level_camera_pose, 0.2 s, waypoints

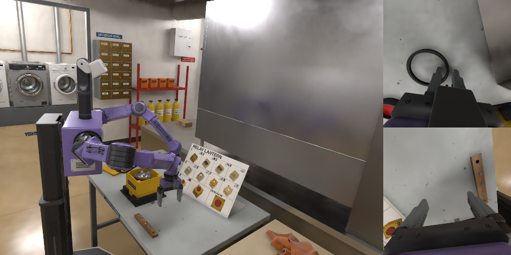R -54 698 1082, 0 100 0, -87 0 -50, 94. L -65 792 1550, 0 100 0, 16 0 -99, 28. Base. Camera 809, 2 28 96, 100 -8 0
R486675521500600500413500450094 L484698637500600500516500401028 B500500500

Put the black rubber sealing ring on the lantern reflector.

R486675520500600500413500452054 L484698638501600500517500401000 B501500500
